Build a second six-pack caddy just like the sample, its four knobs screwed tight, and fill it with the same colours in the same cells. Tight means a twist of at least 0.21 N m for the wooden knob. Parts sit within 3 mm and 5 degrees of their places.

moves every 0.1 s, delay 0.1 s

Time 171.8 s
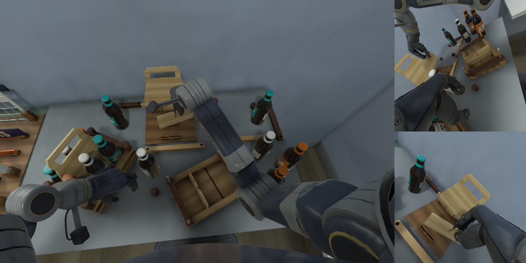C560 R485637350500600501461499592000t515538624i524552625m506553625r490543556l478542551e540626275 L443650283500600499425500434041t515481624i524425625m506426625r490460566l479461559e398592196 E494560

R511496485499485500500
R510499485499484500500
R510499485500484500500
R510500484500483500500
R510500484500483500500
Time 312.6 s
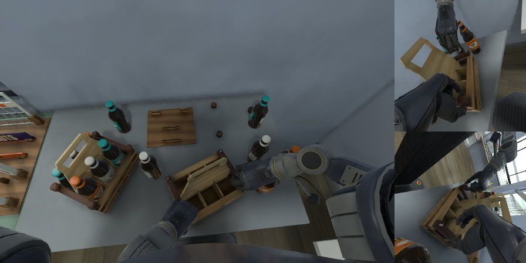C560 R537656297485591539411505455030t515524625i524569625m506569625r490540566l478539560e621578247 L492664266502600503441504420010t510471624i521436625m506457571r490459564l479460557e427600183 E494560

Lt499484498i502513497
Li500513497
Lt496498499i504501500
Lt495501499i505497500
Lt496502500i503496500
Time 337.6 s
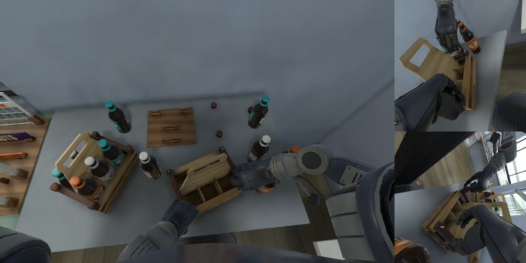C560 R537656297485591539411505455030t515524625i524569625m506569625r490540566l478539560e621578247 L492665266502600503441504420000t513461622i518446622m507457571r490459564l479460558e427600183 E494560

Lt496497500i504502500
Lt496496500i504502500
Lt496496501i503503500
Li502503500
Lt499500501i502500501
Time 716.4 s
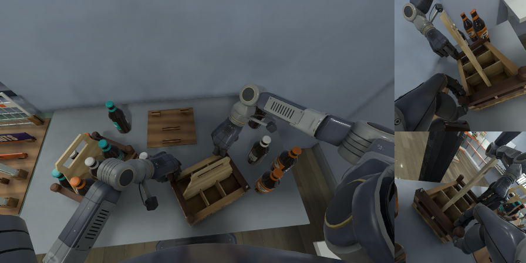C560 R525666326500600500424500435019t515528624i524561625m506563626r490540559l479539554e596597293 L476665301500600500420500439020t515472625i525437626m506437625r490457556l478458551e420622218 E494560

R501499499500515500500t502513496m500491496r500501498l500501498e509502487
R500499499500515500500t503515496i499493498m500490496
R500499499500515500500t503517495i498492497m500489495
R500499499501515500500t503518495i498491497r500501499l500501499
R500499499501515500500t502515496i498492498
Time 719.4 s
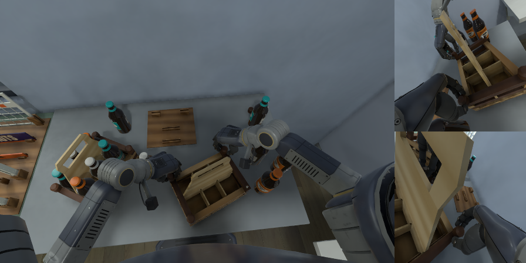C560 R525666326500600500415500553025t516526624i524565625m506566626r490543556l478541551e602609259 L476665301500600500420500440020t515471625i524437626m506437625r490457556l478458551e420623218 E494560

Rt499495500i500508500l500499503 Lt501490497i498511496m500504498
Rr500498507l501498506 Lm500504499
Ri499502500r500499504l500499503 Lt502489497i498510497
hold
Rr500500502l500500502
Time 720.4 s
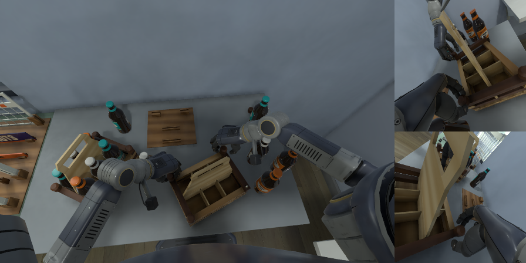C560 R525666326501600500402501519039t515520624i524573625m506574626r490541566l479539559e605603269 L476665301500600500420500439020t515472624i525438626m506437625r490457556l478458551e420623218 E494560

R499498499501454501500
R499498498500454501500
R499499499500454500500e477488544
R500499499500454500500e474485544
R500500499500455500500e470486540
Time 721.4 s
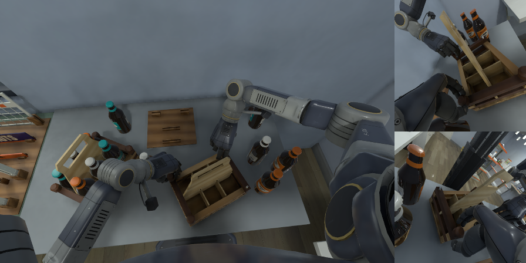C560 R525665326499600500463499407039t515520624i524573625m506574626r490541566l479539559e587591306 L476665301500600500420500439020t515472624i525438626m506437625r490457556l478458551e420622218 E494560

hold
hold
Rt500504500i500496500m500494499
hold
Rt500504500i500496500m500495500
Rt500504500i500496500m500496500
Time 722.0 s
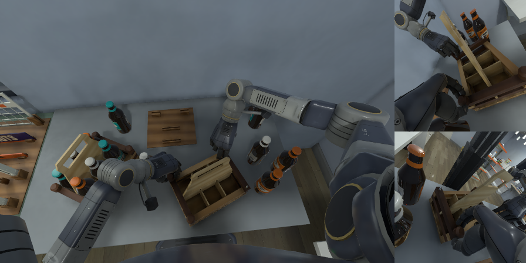C560 R525665326499600500462499407030t515524624i524569625m506568625r490541566l479539559e587591306 L476665301500600500420500439020t515473624i525438626m506437625r490457556l478458551e420622218 E494560

Ri500496500m500496500
Rt500504500i500496500m500495500
Rt500499500i500496500m500496500
Ri500496500m500501500
R500500499501503500500i500496500m500501500
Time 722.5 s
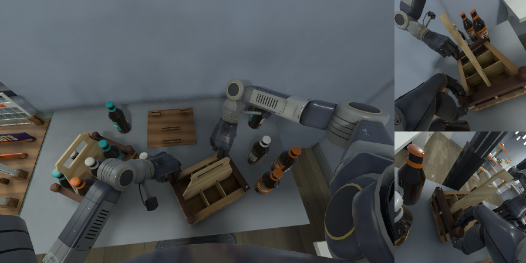C560 R525665326499600500462499407024t515524624i524563625m506564626r490541566l479539559e587591306 L476665301500600500420500439020t515472624i525438626m506437625r490457556l478458551e420622218 E494560

R500500499501509500500i500496500
R500499500500514500500t500505499i500499499m500497499
R500499500500515500500t501514497i499495498m500493497r500500498l500501498
R500500500500516500500r500500497l501500497
R500499499500516500500t501512497i499494498m499493497l501500497
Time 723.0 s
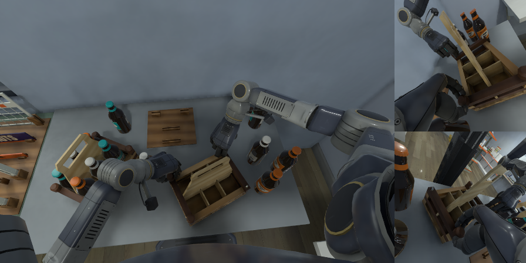C560 R525665326500600500444500417020t515528624i524561625m507564625r490541565l479539558e590593302 L476665301500600500420500439020t515473624i525438626m506437625r490457556l478458551e420622218 E494560

R500499499500515500500t501514496i499493498m499492497r500500497l501500498e510502489
R500499499500515500500t502516495i499492497m499490496r500500497l500500498e510501490
R500499499500515500500t502517495l500500498
R499499499501515500500t502518495i498491497m500489496r500500497l500500498
R500499499501515500500l500501498
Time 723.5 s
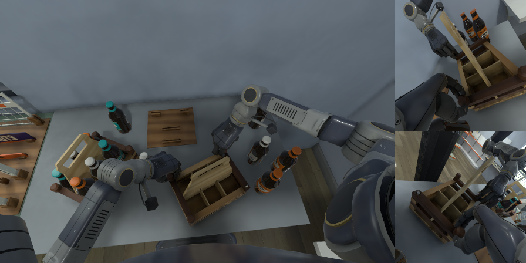C560 R525665326500600500420500439018t515529624i524561624m506564625r491540560l479539554e597595294 L476665301500600500420500439020t515473624i525438626m506437625r490457556l478458551e420622218 E494560

R500499499500515500500r499501497l500501498
R500499499500515500500
R500499499500515500500t503518494m499488495l500501499
R501499499500515500500t503519494i499490497r500501498l500501499e508502487
R501499499500515500500m499487495e508501487
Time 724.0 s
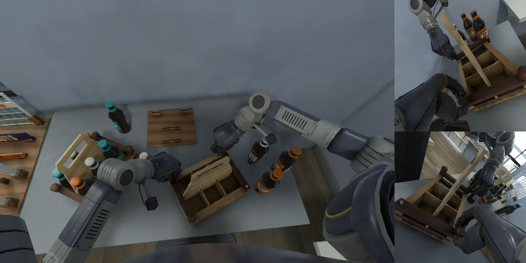C560 R524665326500600500408500462018t515529624i523561625m506564625r490541557l479541552e600598287 L476665301500600500420500439020t515472624i525438626m506437625r490457556l478458551e420622218 E494560

R500499499501516500500t503521493r500501499l500501499e507502486
R500499500501516500500t504524492i497488496m500485494r500501499e506503486
R501499500500515500500t504525491e505503486 Lt501488498m500504498
R501500499500515500500t503524491e505503487 Lt501488497
R501500499500515500500i498487495 Lt501486496i497511496m500506497
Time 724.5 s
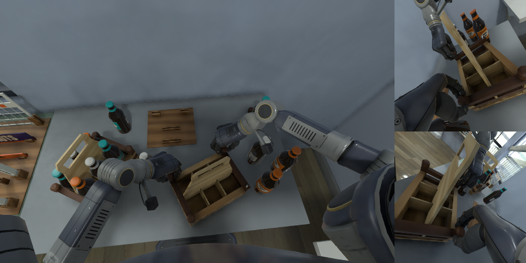C560 R524665326500600500400500490017t515530624i523561625m507564625r490543556l478542551e604599280 L476665301500600500420500439020t515472625i525437626m506437625r490457556l478458551e420623218 E494560

R501499499500515500500 Lt502484496i497512496
R501499499500515500500 Li497513496m500507497
R501499499501515499500
R500499500501515499500
R501500500500515500500
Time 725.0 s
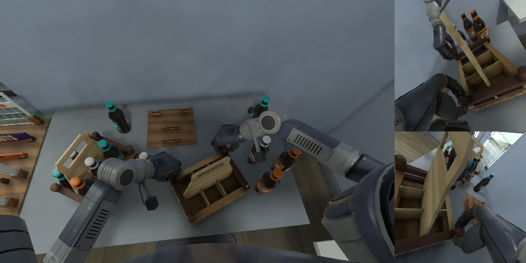C560 R524665326500600501402500519017t515530624i524561625m507564625r490543556l478542551e606601272 L476665301500600500420500439020t515471625i524437626m506437625r490457556l478458551e420623218 E494560

R501500499500516500500
R501499499500516499500
R501499499500515499500
R501500499500515499500
R501500499500512499500
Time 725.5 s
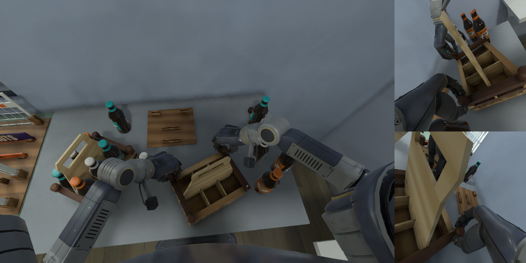C560 R524665326500600500411500546017t515530624i524560625m507564625r490543556l478542551e605605264 L476665301500600500420500439020t515471625i524437626m506437625r490457556l478458551e420623218 E494560

hold
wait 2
Rt502512496i499494498m499492497
Rt499500500i500499500m500499500
Rt500499500i500502500m500501500
R502500499500500500500t500498500i500503500m500503500
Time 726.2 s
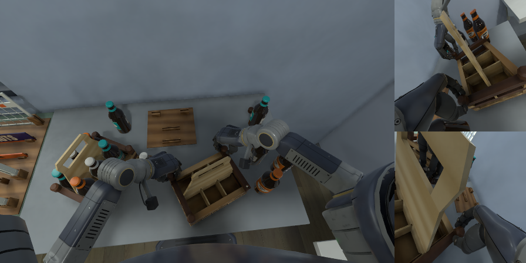C560 R524665326500600500415500553020t515529624i524562625m507565626r490543556l478542551e603607261 L476665301500600500420500440020t515471625i524437626m506437625r490457556l478458551e420623218 E494560

Rt500497500i500503500m500503500
Rt500492500i500509500m500507499r500499502l500499501
Ri499510499m500507499r500498506l501497503
Ri499509500m499504500r500498506l500499504 Lt501487497i498512496m500506498
Ri499503500r500498504l500499503 Lt501489497i499510496m500505498
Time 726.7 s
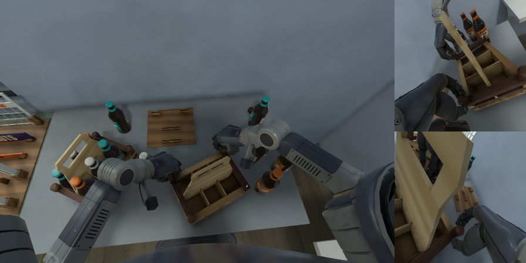C560 R525665326500600500416500553037t515521624i524573625m507574625r490541559l479540553e604607261 L476665301500600500420500439020t515472625i524437626m506437625r490457556l478458551e420623218 E494560

Ri500499500r500500504l500501504
R499500498500489500500i500498500l501499504 Li498510497
R499500498500471499500r500501503l501499504
R500500500500459499500r500500502
R500499501500455500500
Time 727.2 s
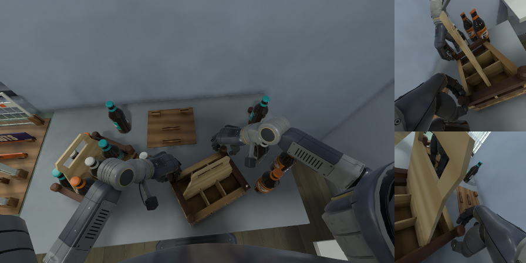C560 R525666326501600500406501535038t515520624i524573625m506574626r490541565l479539558e606602268 L476665301500600500420500439020t515472625i524437626m506437625r490457556l478458551e420623218 E494560

R499498500500454501500
R498498498500454501500
R499499498500454501500
R500499498500454501500e473489542
R500500499500454500500e470486541
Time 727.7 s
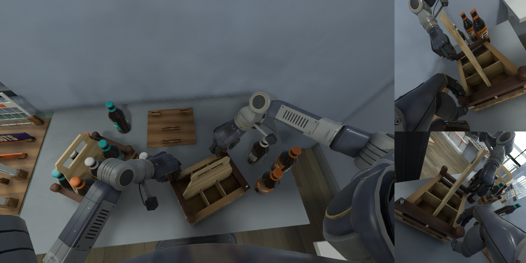C560 R525665326500600500413500451038t515520624i524573625m506574626r490540566l479539559e599595291 L476665301500600500420500439020t515472625i524437626m506437625r490457556l478458551e420622218 E494560

R499500499500454500500e467487538
R499499499500465500500e473491527
R500499499500483500500
hold
hold
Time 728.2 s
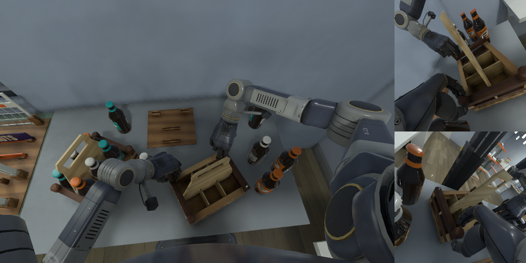C560 R525665326499600500462499407038t515520624i524573625m506574626r490540566l479539559e587590306 L476665300500600500420500439020t515472625i524437626m506437625r490457556l478458551e421622218 E494560

hold
hold
Rt500503500i500496500m500495499
Rt500504500
Ri500495500m500495500
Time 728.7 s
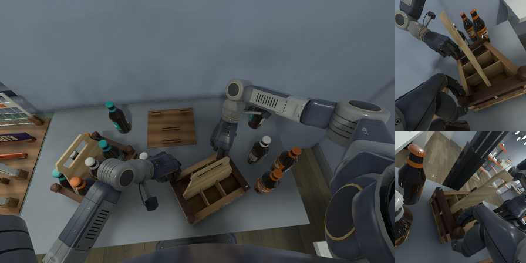C560 R525666326499600500462499407033t515522624i524570625m506570625r490540566l479539559e587590306 L476665301500600500420500439020t515472625i524438626m506437625r490457556l478458551e420622218 E494560

Rt500503500i500496500m500496500
Rt500503500i500496500m500496500
Ri500495500m500495500
Rt499503500i500495500m500496500
Rt499499500i500495500m500496500
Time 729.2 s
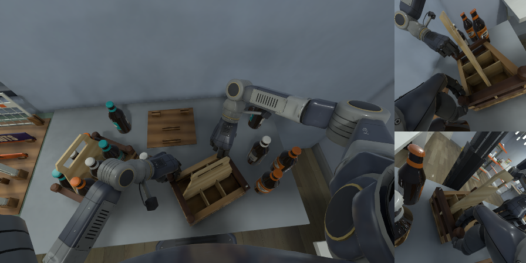C560 R525666326499600500462499407023t515525624i524563625m506564625r490540566l479539559e587590306 L476665301500600500420500439020t515472625i524438626m506437625r490457556l478458551e420622218 E494560

R500499499501501500500i500495500m500501500
R500499499501507500500i500495500
R500500499500512500500t500501500i500499500m500499500
R500500500500515500500t501513498i499495498m500493498r500500499l500500499
R500500500500515500500t502524493i498490495m499487495r500500497l500500497
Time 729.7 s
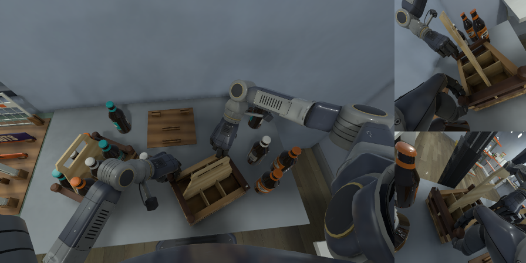C560 R525666326499600500448500414020t515526624i524560626m506564626r490540566l479539559e590592303 L476665301500600500420500439020t515472625i524438626m506437625r490457556l478458551e420622218 E494560

R500499500500515500500t502523493i498489496e510502491
R500499500500515500500t502522493i498488496m499486494r500500497l501500497e511501491
R500499499500516500500r500500497l501501498
R500499499500516500500t503524492i497487496m500485494l501501498
R500499499500515500500t504526490i497487495m500484493r500500497l500500498
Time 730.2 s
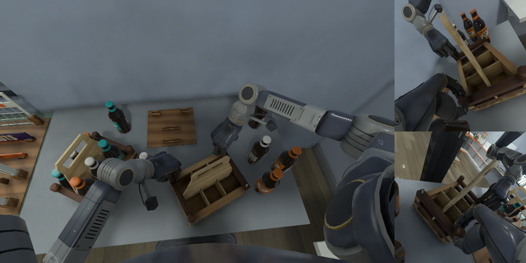C560 R525665326499600500426499433017t514529624i524558625m506563625r490540561l479540555e596593297 L476665301500600500420500439020t515472625i524438626m506437625r490457556l478458551e420623218 E494560

R501499499501515500500t504529488i497486494m500483492l500500498
R501499500501515500500t505531487i497485493m499482491r500501497l500500498
R501500500500515500500t505530488l500501498e508501488 Lt502487497
R500500499500515500500r500501498 Lt502486496i498511496
R501500499500515499500i498484493r499501498l500501499 Lt502484496i498512496m500506497
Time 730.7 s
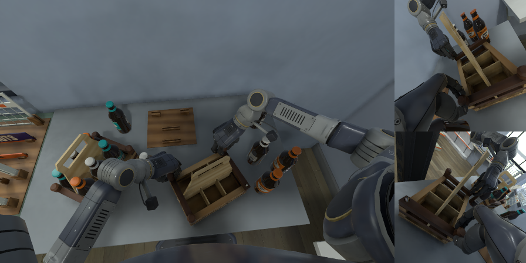C560 R525666326499600500411499454016t514529624i522558625m506563625r490541558l479540552e599595291 L476665301500600500420500439020t515472625i524437626m506437625r490457556l478458551e420623218 E494560

R501500499501515499500 Lt502483495m499507497
R501499499501515500500 Lt502486496m500506497
R501499499500516500500r500502499l500501499 Lt502484495m500507497
R501500500500516500500
R501500500500515500500e507500489 Lt502484496
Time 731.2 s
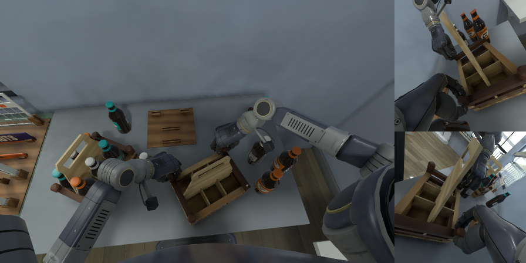C560 R524666326499600500402499482016t515529624i523558625m506563625r490543556l478542551e603597283 L476665301501600500420500439019t515471624i525437626m506437625r490457556l478458551e420623218 E494560

R502500500500515499500
R502499500501515499500
R502499499501515499500
R502499499500515500500
R501500500500516500500
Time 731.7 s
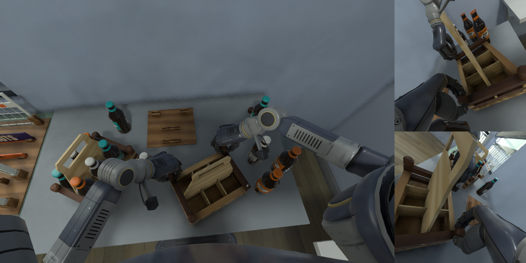C560 R524665326500600500401500510016t515529624i523558625m506563625r490543556l478542550e606598276 L476665301501600500420501439019t515471625i525437626m506437625r490457556l478458551e420623218 E494560

R501500500500516499500
R502500499500515499500
R503500499500515499500
R502500499501515499500 Lt502486496i497514495
R502500499501515499500
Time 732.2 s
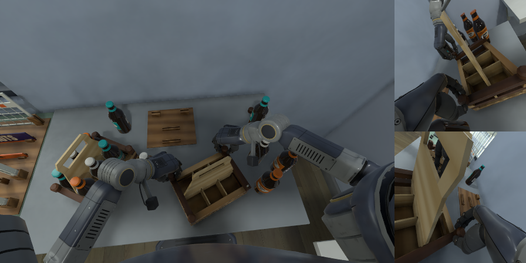C560 R524665326500600500409499541016t515529624i523558625m506563625r490543556l478542550e607602267 L476665301501600500420501440019t515470625i525436626m506437625r490457556l478458551e420623218 E494560

R502500499500514499500
R502500500500509499500
hold
Rt502530488
R502500500500500499500
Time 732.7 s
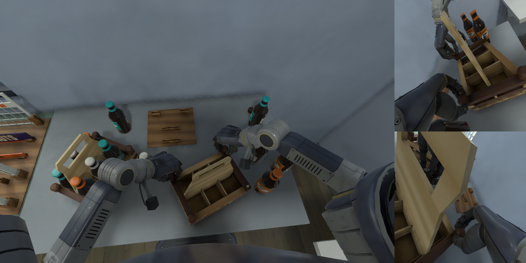C560 R524665326499600500415499553016t516529624i523558625m506563625r490543556l478542550e605605262 L476665301501600500420501440019t515470625i525436626m506437625r490457556l478458551e420623218 E494560

R500499499500500500500
hold
hold
hold
R500499499500500500500
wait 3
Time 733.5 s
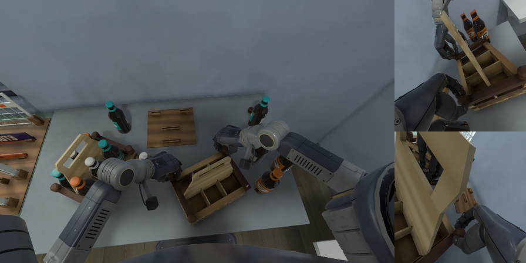C560 R524665326498600500416498554016t515529624i523558625m506563625r490543556l478542550e605605262 L476665301501600500420500440019t515471625i525437626m506437625r490457556l478458551e420623218 E494560

Rt502528489i498486494m500483492
Rt501514496i499493498m500491497
Rt500499500i499500500m499500500
Rt500498500i499502500m499501500
Rt500498500i499503500m500502500
Rt500497500i500503500m500503500
Rt500492500i500511500m500508499r500498502l500499502
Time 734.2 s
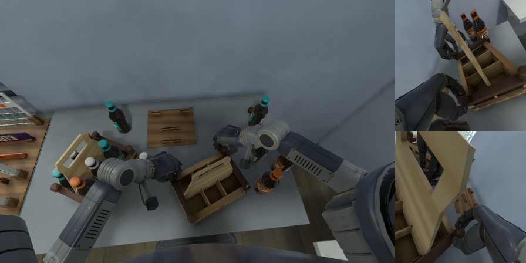C560 R524665326499600500416499554022t515527624i523561625m505565626r490543556l478542550e605605262 L476665301501600500420500440019t515471625i525437626m506437625r490457556l478458551e420623218 E494560

Rt500494500i500513499m501510499r500499504l500499503
Rm501506499r500498507l501498506 Lt501490498i498511497m500504499
Ri500503500m501501500l500499504
Rr500500504l500500502 Lt501490497
R500501498500488498500r500500502l500500502 Lt501489497m500504498
